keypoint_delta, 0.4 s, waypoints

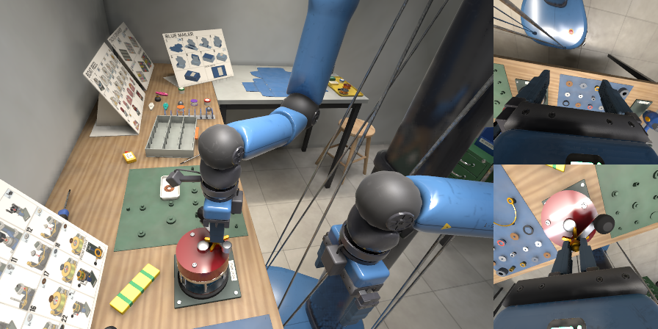R -20 476 370, 0 100 0, 1 0 100, 19. L 202 453 244, 0 100 0, 21 0 -98, 94. Base. Camera 645, 6 61 79, 100 -9 0

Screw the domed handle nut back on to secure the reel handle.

R500499500486501526516501473 L500500500 B500500500
